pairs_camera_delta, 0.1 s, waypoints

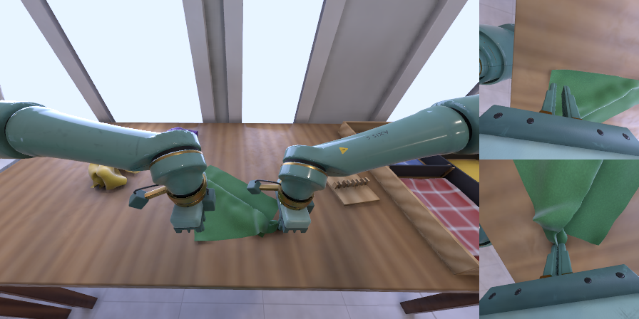R 114 171 426, 0 74 67, 0 -67 74, 2. L -95 151 387, 0 73 68, -3 -68 73, 12. Base. Head 0 42. Camera 432, 0 -74 -67

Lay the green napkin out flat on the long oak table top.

R: position x=+0 y=+0 z=+0 rotation rx=-0.6 ry=+0.1 rz=+0.0 grip=-2 | L: position x=+0 y=+0 z=+0 grip=+32 | base forward=+0 left=+0 turn_left=+0.0 | head pan=+0.1 tilt=+0.0
